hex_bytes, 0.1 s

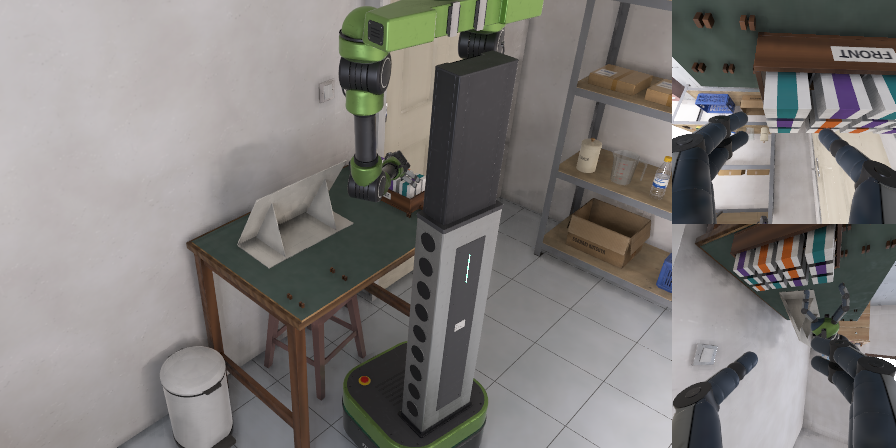R 412 1021 2301, -84 47 -26, 40 22 -89, 57, tips 0 -38 146, 12 37 147, -12 37 147. L 272 1210 2152, 48 70 53, -69 -7 72, 76, tips 0 47 145, 12 -47 147, -12 -46 147. Base. Camera 2168, 0 55 83, 100 0 0

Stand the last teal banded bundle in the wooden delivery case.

8008008008008008008C880080080080080080080080080075A88074681E8497D44A3800800800800800800800800800800800800
